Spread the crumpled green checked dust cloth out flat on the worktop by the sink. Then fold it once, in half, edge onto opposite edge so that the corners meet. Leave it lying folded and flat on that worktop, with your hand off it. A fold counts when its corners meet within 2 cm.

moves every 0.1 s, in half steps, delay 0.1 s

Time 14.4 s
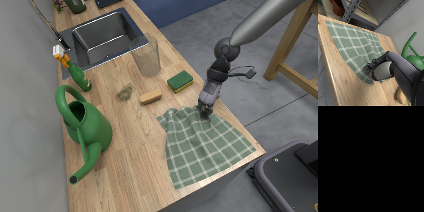C555 R524628331500600500439500421000t511539601i520541605m503541605r490542602e595540361

R503530497t500504499i499495498m500497500r500496500
R502524499t502516492i497487494m501493497
R504516501500504500500t504527484i496482490m501489494
R507508502500510500500t505527484i497482490
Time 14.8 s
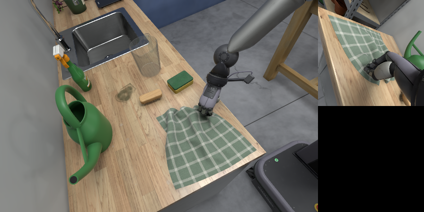C555 R524632331500600500439500421000t510540601i516537604m503541605r490539603e593542362

R512504505500518500500i500483490
R516504506500522500500m500488494
R519504507500526500500t506527483i498483490
R519504509500528500500
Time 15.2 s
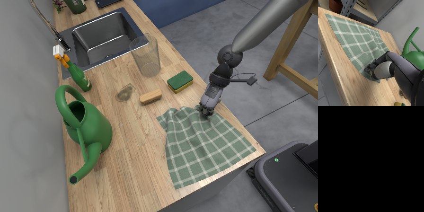C555 R526632332500600499431499428000t511541601i517537603m504541605r490538602e595540363

R520504511501530498500t506527484
R520504511501530498500t506526484
R522504511499530498500
R522504511500530500500
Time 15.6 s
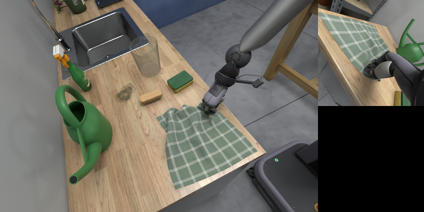C555 R528632334500600500420500439000t511543601i518537604m503541605r490538602e598537362

R522504511500532500500
R520504511499530498500
R519504509499530498500
R519504509499530498500
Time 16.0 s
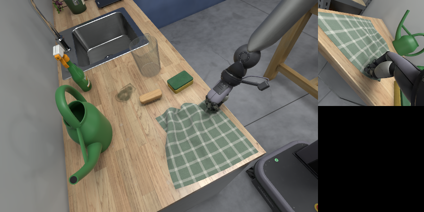C555 R531632335500600499412499453000t511543601i518537604m503541605r490538602e600535362

R517504508500526500500
R514500506502520499500
R509484504500514500500
R504464501499508498500
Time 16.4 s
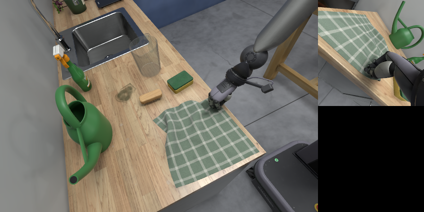C555 R533632337500600500407500464000t511543601i518537604m503541606r490538602e602533361

R486434502500506500500
R468414503500506500500
R437410505500508500500
R413416507500510500500e475488401
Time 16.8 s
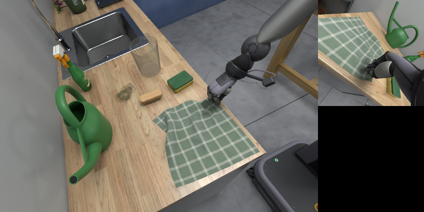C555 R529620337500600499405500467000t511543601i518537604m503541606r490538602e605527352

R399428509500512500500t502501500i500499500m500498498r500504500e458506406
R398436507500512500500t501499500i501501500m500499498e451520420
R414448503500510500500t500496501i501502501m500500499
R436460501t500495501i501502501r500501500
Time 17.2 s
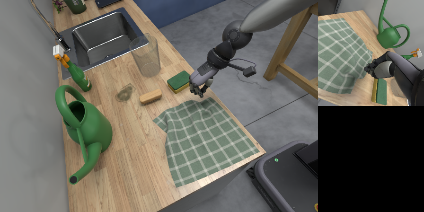C555 R513610339501600499404500473000t511541602i519540605m503542605r490542602e598528338

R461476502501504502500t500497500i500501500
R482486501
Ri501500500
Ri501501501
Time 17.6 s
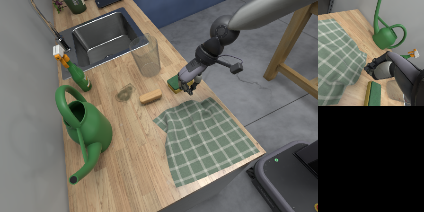C555 R508607339500600499403500475000t511540601i519540605m503542605r490542602e596530336

Rt499498501
Rt499498500
R499500498
R483506492501502502500
R463514485500504506500
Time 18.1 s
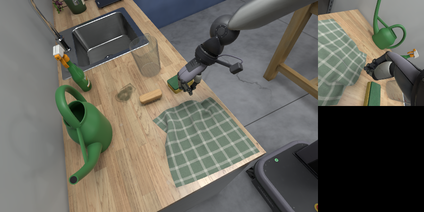C555 R508607339500600499403500475000t511540601i520540605m503542605r490542602e595531336

R433526475497508513500t499498500
R409538465497510519500t498498500i501502500
R391546457496512522500
R382550455496512524500
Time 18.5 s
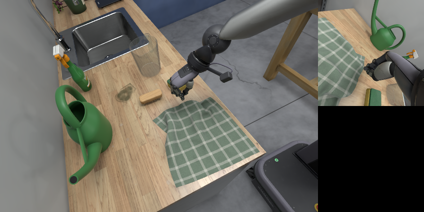C555 R497612336493600499402493479000t511539600i520539605m503541605r490542602e587539334

R389560458496510522500t498498500
R405568464495510520500
R437568476496506516500i502504501
R467562486
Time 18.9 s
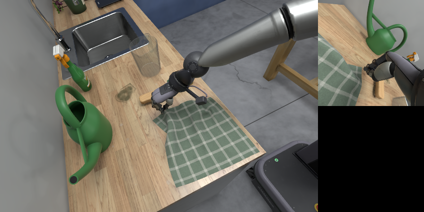C555 R480621329483598497403483485000t511538600i520538604m503541605r490542602e577555331

R488548495500502506500
R499538498
R501532498
R501526498t498498500
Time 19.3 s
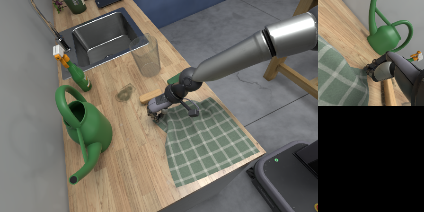C555 R477629328480598497403479486000t511538600i520539604m503541605r490542602e575560332

R496518501500504500500
R492510500500508500500
R484504500500514500500t499504499i500498499m500496499r500496500
R477502500500520500500t501517493i498490495m501493497
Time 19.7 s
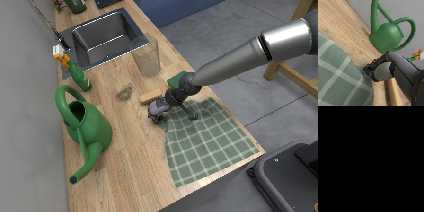C555 R476632328479598497403479488000t511538600i520538604m503540604r490542602e574563331

R472502497500524500500t504527485i497485492m501490495
R468502496500526500500t505528484i499485491m501490495
R466502497500526500500i501485491m501489494
R469502494500524500500t507528483i500485491m500488494
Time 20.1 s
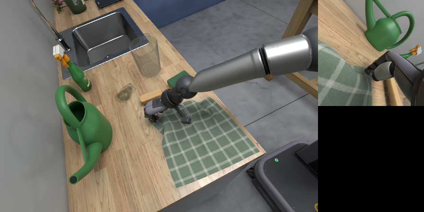C555 R471632329479598500402479501000t509539601i516535603m505541605r490538602e573571323

R473502493500520500500
R481500491500516500500t507528483
R490484492
R498462494t507527484i498485491
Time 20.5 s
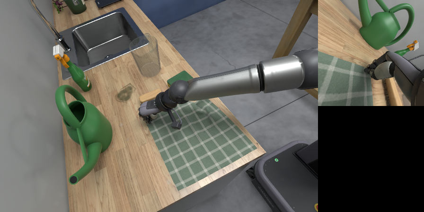C555 R467632328479598502403479511000t510541601i517535603m503541606r490538602e572580322

R521436501501496498500t506520490i499490494m501492495r500502500
R550420507501488496500t503504499i500502500m500499498r500506500e526382474
R584430512502478493500t502489502i501512502m499508500r500508500
R612450515503468489500t501490502i501510502m499504499r500507500
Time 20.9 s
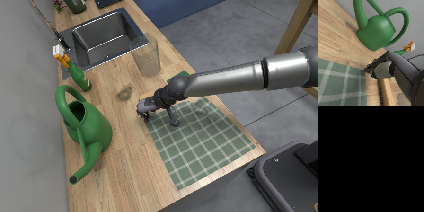C555 R470623329481598502402481509000t511541602i517538604m504544606r490542602e575565319

R628468515503462487500t501484502i501514502m500509500r500507500
R636478513502458485500t502488503i501510503m500503500r500505500
R640480512502458485500t501489501i500509501m500507500r500508500
R642480511502458485500t501495500i500504500m500504500
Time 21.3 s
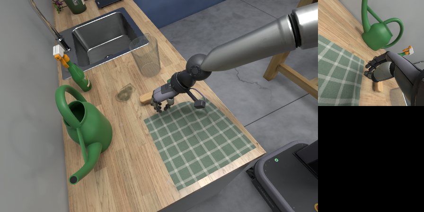C555 R489618332486599500401486490010t511528604i519551606m503551606r490550602e585542330

R640480512503458487500t500493500i500507499m500507500r500508500
R639480514502458485500t501497501i499503500m500503500r500504500
R633482516502458485500t501495501i499505500m500505500r500506500
R625482516503462487500r500503500
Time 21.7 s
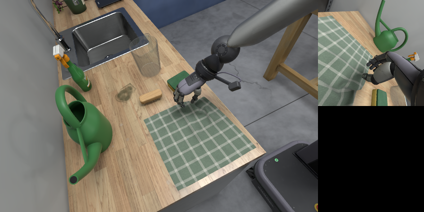C555 R511614334493600499405493468023t512521604i518557606m503557605r490558602e598530344

R604486515501468489500t500496500i500504500m500504500r500504500e562466537
R580490511502476491500e546476523
R550494507
R524496504
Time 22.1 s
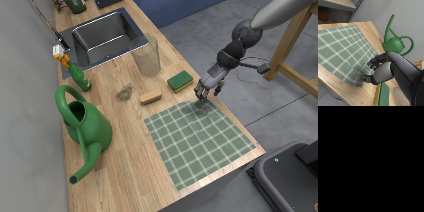C555 R527612336498600500412498453031t512517605i518561606m503561606r490562602e607525349

hold
hold
R502498499499500498500
hold
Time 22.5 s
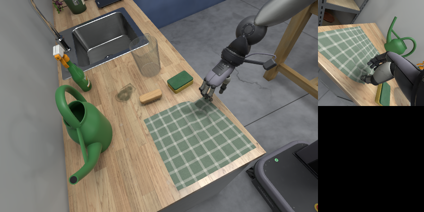C555 R528612337500600500413500451032t512517605i518562606m503562606r490562602e607525349

hold
hold
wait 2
R501514498500498500500
R501534498500496500500
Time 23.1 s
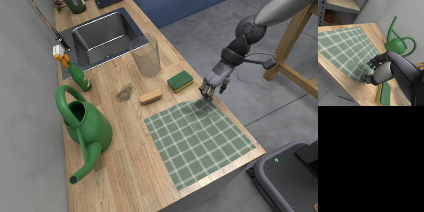C555 R528612337500600500413500451032t512517605i518562606m503562606r490562602e607525349

R501558496500494500500
R499572496500494500500
R501568496500494500500
R501556496
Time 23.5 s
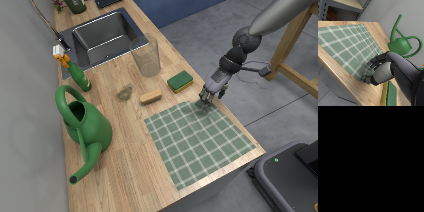C555 R528622337501600499414500448032t512517605i518562606m503562606r490562602e602530355

R501542496501496502500
R501534498
R501528498
R501526498
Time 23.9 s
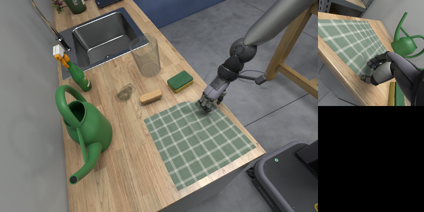C555 R528629336500600500415500447032t512517605i518562606m503562606r490562602e600534359

R501524498
R501522498
R502516499
hold
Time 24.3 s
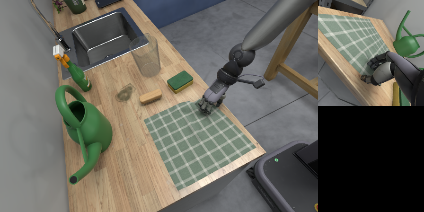C555 R528632336499600499415499447032t512517605i518561606m503561605r490562602e598536361

hold
Rt500506500i500495500m500496500r500496500
Ri500494500m500495500r500495500
Ri500494500m500495500r500495500
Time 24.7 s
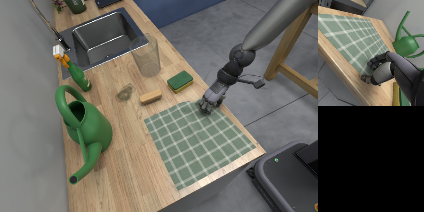C555 R528632336499600499415499447028t512518605i518559606m503559605r490559602e598536362

Rt500507500i500493500m500495500r500495500
Ri500494500m500495500r500495500
Rt500508500i500493500m500495500r500495500
Rt500509499i500493500m500495500r500495500
